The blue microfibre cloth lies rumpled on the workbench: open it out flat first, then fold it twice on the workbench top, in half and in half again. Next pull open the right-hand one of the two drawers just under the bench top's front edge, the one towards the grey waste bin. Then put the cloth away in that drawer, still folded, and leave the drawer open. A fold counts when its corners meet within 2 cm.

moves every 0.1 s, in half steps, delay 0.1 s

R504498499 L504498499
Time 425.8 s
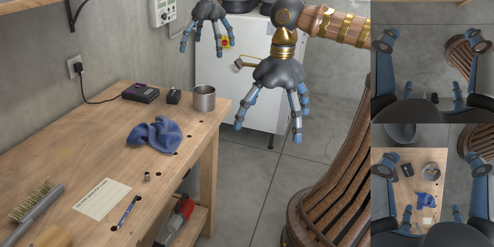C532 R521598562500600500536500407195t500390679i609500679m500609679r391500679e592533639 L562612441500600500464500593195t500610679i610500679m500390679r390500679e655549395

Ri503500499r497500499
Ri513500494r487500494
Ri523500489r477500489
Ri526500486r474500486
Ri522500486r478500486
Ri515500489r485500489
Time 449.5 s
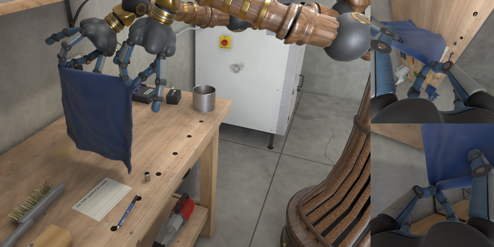C532 R409586477424557470478434428001t500502675i616500677m503523674r385500677e550568553 L466586445456590498570536561000t500503678i616500676m504483677r385500677e597552431

hold
hold
hold
hold
hold
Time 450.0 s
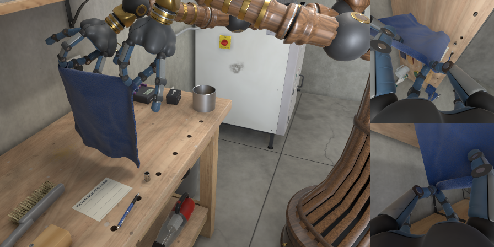C532 R409586477423557470478434428001t500502675i616500677m503522674r385500677e550568553 L466586445456590497571536561000t500503678i616500676m504483677r385500677e597552431

hold
hold
hold
hold
hold
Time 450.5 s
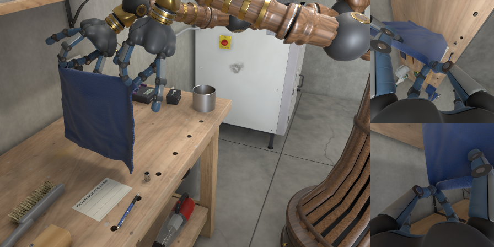C532 R409586477423557470478434428001t500502675i616500677m503522674r385500677e550568553 L466586445456590497571536561000t500503678i616500676m504483677r385500677e597553431

hold
hold
hold
hold
hold
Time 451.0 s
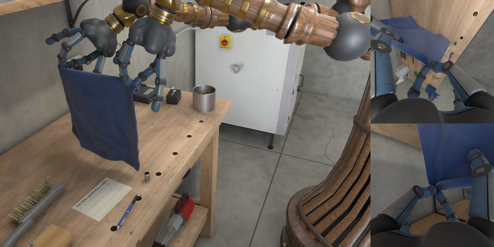C532 R409586477423557470478434428001t500502675i616500677m503522673r385500677e550568553 L466586445456590497571536561000t500503678i616500676m504483677r385500677e597552431

hold
hold
hold
hold
hold
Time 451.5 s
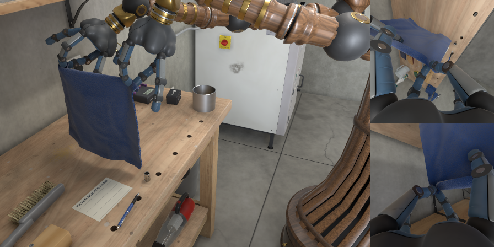C532 R409586477423557470478434428001t500502675i616500677m502522673r385500677e550568553 L466586445456590497571536561000t500503678i616500676m504483677r385500677e597552431

hold
hold
hold
hold
hold
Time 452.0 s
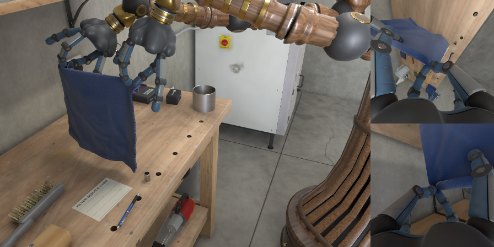C532 R409586477423557470478434428001t500502675i616500677m502522673r385500677e550568553 L466586445456590497571536561000t500503678i616500676m504483677r385500677e597553431

hold
hold
hold
hold
hold
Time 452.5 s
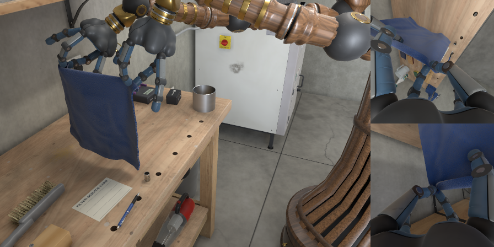C532 R409586477423557470478434428001t500502675i616500677m502522673r385500677e550568553 L466586445456590497571536561000t500503678i616500676m504483677r385500677e597553431

hold
hold
hold
hold
hold
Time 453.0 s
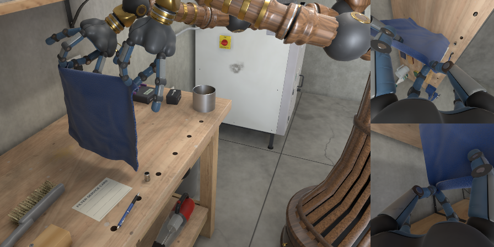C532 R409586477423557470478434428001t500502675i616500677m502522673r385500677e550568553 L466586445456590497571536561000t500503678i616500676m504483677r385500677e597553431

hold
hold
hold
hold
hold
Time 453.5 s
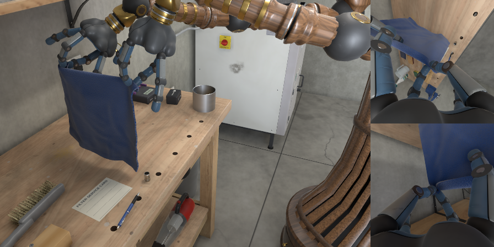C532 R409586477423557470478434428001t500502675i616500677m502522673r385500677e550568553 L466586445456590497571536561000t500503678i616500676m504483677r385500677e597553431

R511524509501504491500 L511524509501500496500
R516548518504506484500 L516550518501500489500
R522554531507504481500 L520558531502500487500
R528548544508502479500 L526550544502500485500
R534536557511502476500 L536538556503500482500
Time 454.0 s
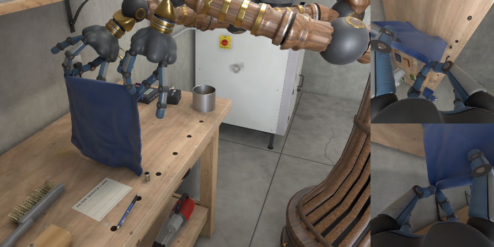C532 R412597482430567475469439427000t500502675i616500677m503522673r385500677e549570555 L469597451464593499573530561000t500503678i616500677m504483677r385500677e595557435

R539526567513502473500e499478496 L541528565503500482500
R544520570514502471500e503470497 L544524570503500482500
R544520574514502471500 L545524572503500482500
R542530569513500473500 L542534569503500482500
R539546565511500474500 L540548561501500483500e491512551
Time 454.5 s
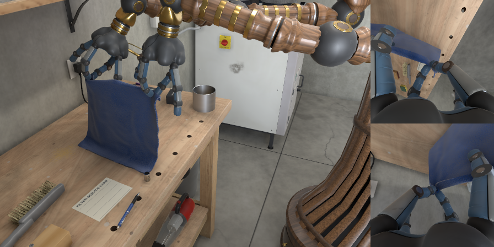C532 R422605501449584484455457422000t500502675i616500677m503522673r385500677e548568563 L480605470479598500577516562000t500503678i616500677m504483677r385500677e593561443

R535562558511502476500 L536562556501500483500
R533570553510502478500 L532570549502500485500
R532572551509500481500 L532574549500500487500
R533572553509500481500 L534572550499498490500
R533568553507502481500 L535568552500498492500
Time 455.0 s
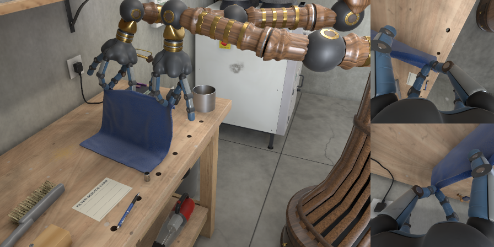C532 R430624516466594491448474419000t500502675i616500677m503521673r385500677e548576568 L488625485493600500578506562000t500504678i616500677m504484677r385500677e592570450

R533566553507502481500 L534566550502500493500
R533564553507500481500 L532566549500500494500
R534564550505500482500 L532564549501500496500e498534528
R532560549505500484500 L531560547501500496500e501530525
R531556545506500486500 L530554543
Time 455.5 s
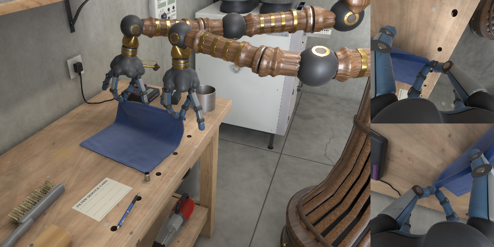C532 R439644531483598496444487418000t500501675i616500677m503521673r385500677e548584573 L496644499499600500578501563000t500504678i616500677m504484677r385500677e592581453

R526548538505500488500 L527548540
R523542535503502489500 L523542535
R523538533501502491500 L522540531
R521534529502500493500 L521536527
R516520518 L514520517
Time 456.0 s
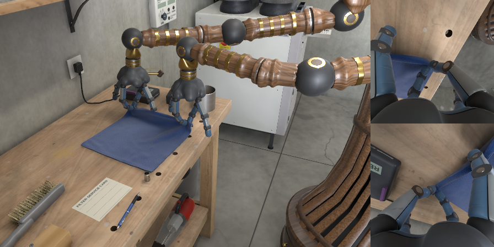C532 R444657541493600499443495418000t500501675i616500677m503521673r385500677e549589576 L502657509499600500578501563000t500504678i616500677m504484677r385500677e593590455

hold
R508496500
hold
hold
hold
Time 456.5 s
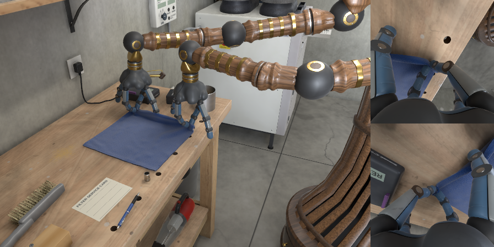C532 R445659543494600499443496418000t500501675i615500677m503521673r385500677e549590577 L503659511499600500578501563000t500504678i616500677m504484677r385500677e593590455

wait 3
Rt500520484i501500499m497474484r498500500 Lt500475481i501500500m496535474r499500500
Rt500505493i511500494m497484492r490500495 Lt500490490i510500495m496521485r489500495
Rt500483502i521500487m497501502r482500490 Lt500514499i517500491m496498497r480500489
Rt500473503i523500486m497511506r478500486 Lt500523502i521500487m496484502r479500487
Rt500469504i518500488m497516507r480500487 Lt500528503i516500489m496480504r484500489
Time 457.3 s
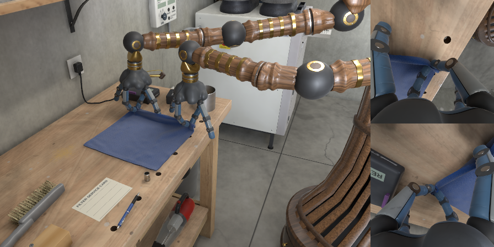C532 R445659543494600499443496418015t500486677i633500667m501521674r369500668e549590577 L503659511499600500578500563014t500516677i632500669m501482675r367500668e593590455

Rt500480502i512500491m499512505r485500489 Lt500519501i514500489m499484504r487500489
Rt500492501i508500494m500505502 Lt500507500m500494502
hold
Lm500501500
Rm500499500 Lt500499500i501500499
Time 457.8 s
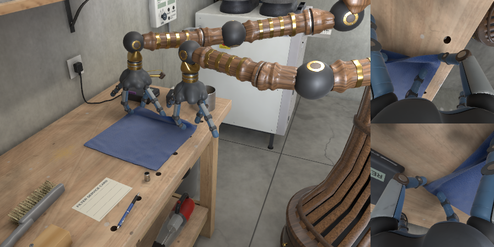C532 R445659543494600499443496418046t500467679i646500657m500533679r354500657e549590577 L503659511499600500578500563046t500533679i645500658m500467679r355500657e593590455

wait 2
L504498501
R509496503 L507498504
R512494511e496494499 L511496509
R515490521e498496515 L514490517
R517480522e499498523 L515482521
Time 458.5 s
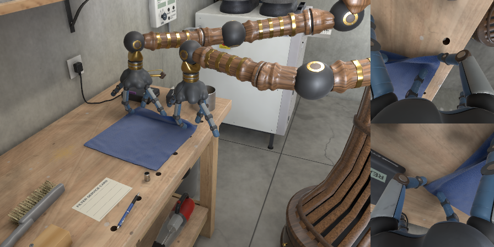C532 R446658544494600500443497418045t500467679i646500657m500532679r354500657e550591582 L504658513499600500578500563045t500532679i646500657m500468679r354500657e593590456

R515468516 L514468517
R511452507499500498500 L509454508e494474514
R505438496 L503438497e493462512
R501440491 L501438491e493466512
R503464495 L502464493
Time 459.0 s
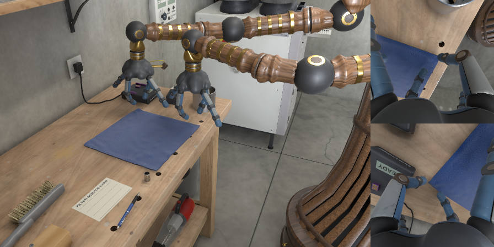C532 R448647547495600499443497418045t500467679i646500657m500532679r354500657e549585585 L505647515499600500578501563045t500532679i646500657m500468679r354500657e592584455

R504488499
L502500501499500498500
hold
hold
hold
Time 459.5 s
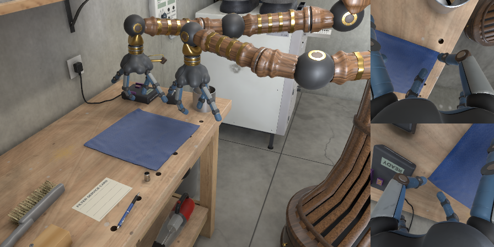C532 R447644547495600499443497418045t500467679i646500657m500532679r354500657e549584584 L505644515500600500578500563045t500532679i646500657m500468679r354500657e592583456

hold
R508498498 L503498497
L503498497
L503498497
hold
